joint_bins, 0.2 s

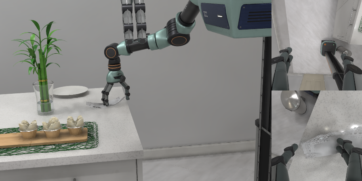R joints 6 49 62 48 -78 -50, 393 -618 928, -3 -3 -100, 88 48 -4, 104, tips 0 -60 146, 12 61 146, -12 61 146. L joints -6 142 118 -43 63 -71, 411 362 1343, 0 0 -100, 0 -100 0, 126, tips 0 75 145, 12 -74 147, -12 -74 147. Torso joints 906. Camera 485 1097 1415, -10 -96 -25, -99 12 -4

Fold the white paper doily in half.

96 141 155 149 139 153 208 128 128 128 128 127 128 128 128 128 128 128 128 128 128 128 255 128 128 128 128 128 128 128 128 128 128
